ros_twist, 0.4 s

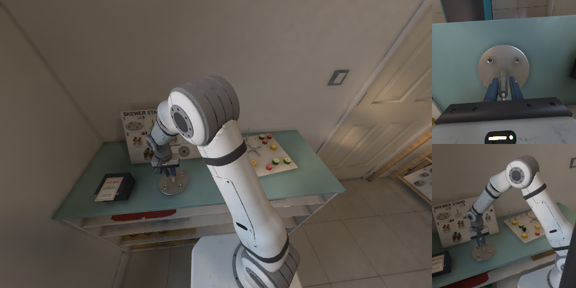R 438 327 75, 0 0 -100, -5 100 0, 24. Base. Camera 6 143 671, 72 -6 -69, -9 -100 0

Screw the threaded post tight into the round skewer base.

twist: {linear: {x: 0.000, y: -0.001, z: 0.000}, angular: {x: 0.00, y: 0.00, z: 0.54}}
gripper: {position: 0.011}
cmd_vel: {linear: {x: 0.000, y: 0.000}, angular: {z: 0.000}}
